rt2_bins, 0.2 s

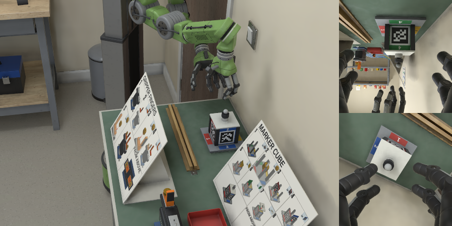R 462 -432 1036, 0 0 -100, -86 50 0, 50, tips 19 -33 147, 18 33 147, -18 33 147, -18 -33 147. L 383 -274 949, 42 -75 -50, 87 49 0, 120, tips 18 68 147, 18 -68 147, -18 -68 146, -18 68 146. Base. Camera 697 -1882 2025, -23 76 -60, 95 30 2

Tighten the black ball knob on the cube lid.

1 128 128 128 128 128 128 153 128 128 128 128 128 128 128 128 128 128 128 128 128 128 128 128 128 128 12 128 128 128 128 128 128 128 128 128 128 128 128 128 128 128
